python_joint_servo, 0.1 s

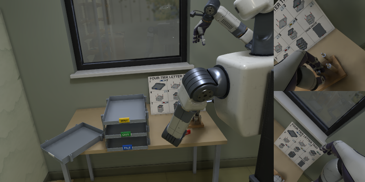R joints 95 12 -50 81 51 -112 50, 608 -47 553, 0 0 -100, 100 0 0, 96, tips 15 -12 123, 21 106 124, 4 106 125, -13 107 122, -28 104 102. L joints 26 9 -48 92 1 -72 39, 554 -8 63, 5 -1 -100, -98 19 -5, 6, tips 15 -35 125, 24 -56 126, 6 -57 126, -10 -40 66, -21 -39 59. Torso joints 755. Base. Camera -579 564 761, 92 -16 -36, -20 -98 -8
right.servo_j([1.661, 0.215, -0.878, 1.414, 0.896, -1.950, 0.869])
right.gripper.move(0.096)
right.move_thumb(0.015, -0.012, 0.123)
right.move_index(0.021, 0.106, 0.124)
right.move_middle(0.004, 0.106, 0.125)
right.move_ring(-0.013, 0.107, 0.122)
right.move_little(-0.028, 0.104, 0.102)
left.servo_j([0.457, 0.150, -0.831, 1.602, 0.013, -1.248, 0.685])
left.gripper.move(0.006)
left.move_thumb(0.015, -0.035, 0.125)
left.move_index(0.024, -0.056, 0.126)
left.move_middle(0.006, -0.057, 0.126)
left.move_ring(-0.010, -0.040, 0.066)
left.move_little(-0.021, -0.039, 0.059)
torso.move(0.755)
base.move(0.000, 0.000, 0.000)

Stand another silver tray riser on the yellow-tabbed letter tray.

left.gripper.move(0.000)
left.move_thumb(0.016, -0.047, 0.122)
left.move_index(0.023, -0.052, 0.124)
left.move_middle(0.006, -0.052, 0.124)
left.move_ring(-0.010, -0.040, 0.063)
left.move_little(-0.020, -0.039, 0.056)
